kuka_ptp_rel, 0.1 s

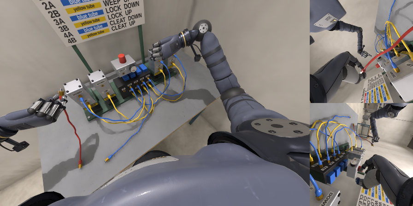R joints 43 39 -17 99 103 -79 -113, 564 -159 289, 68 53 -50, -61 79 0, 12, tips 15 28 124, 15 66 125, 7 44 75, -10 40 66, -21 39 60. L joints -18 48 27 128 129 -58 -146, 416 236 299, 86 -50 -4, 50 86 0, 1, tips 15 -36 124, 16 -59 125, 7 -45 62, -10 -43 56, -22 -42 51. Torso joints 754. Base. Camera 116 -21 601, 50 -16 -85, -30 -95 0

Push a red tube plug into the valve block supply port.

R: GRIP(11.3)
L: PTP_REL {A1 -0.27, A2 0.82, A3 -1.97, A4 1.30, A5 -1.24, A6 1.77, A7 0.81}
L: GRIP(0.0)
